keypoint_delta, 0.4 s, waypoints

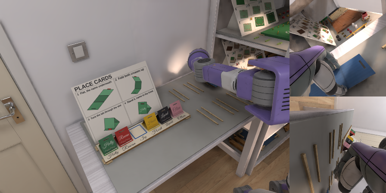R 481 659 904, -52 50 69, -78 4 -62, 0, tips 22 44 81, 17 47 124, 6 44 74, -10 40 66. L 371 681 1101, 1 100 0, -84 1 -55, 50, tips 15 -14 125, 21 -78 125, 4 -81 125, -13 -73 122. Base. Camera 1531, -5 58 81, 100 9 0

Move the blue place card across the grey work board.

R500500500t500500500i500500500m500500501r500500500 L434496386502499531494500467t501493499i500505499m500503499r500500500 B500500500
